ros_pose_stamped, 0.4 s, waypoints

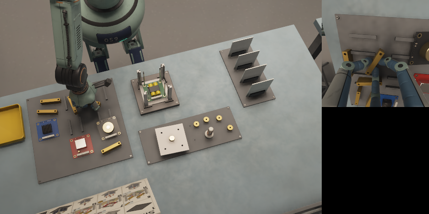R 362 -161 21, -7 4 -100, 89 -45 -8, 17, tips 0 -17 147, 13 9 147, -14 9 147. Base. Camera 934 -64 1136, -39 12 -91, 29 96 0
pose: {position: {x: 0.3617, y: -0.1610, z: 0.0205}, orientation: {x: -0.851, y: -0.523, z: 0.021, w: 0.036}}
gripper: {position: 0.0170}
thumb: {thumb_x: 0.0000, thumb_y: -0.0173, thumb_z: 0.1472}
index: {index_x: 0.0133, index_y: 0.0088, index_z: 0.1471}
middle: {middle_x: -0.0139, middle_y: 0.0087, middle_z: 0.1470}
base: {forward: 0.0000, left: 0.0000, turn_left: 0.000}

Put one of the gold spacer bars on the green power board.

pose: {position: {x: 0.3607, y: -0.1609, z: 0.0205}, orientation: {x: -0.851, y: -0.523, z: 0.021, w: 0.036}}
gripper: {position: 0.0029}
thumb: {thumb_x: 0.0000, thumb_y: -0.0093, thumb_z: 0.1437}
index: {index_x: 0.0055, index_y: 0.0034, index_z: 0.1423}
middle: {middle_x: -0.0055, middle_y: 0.0031, middle_z: 0.1431}
base: {forward: -0.0001, left: 0.0001, turn_left: 0.000}
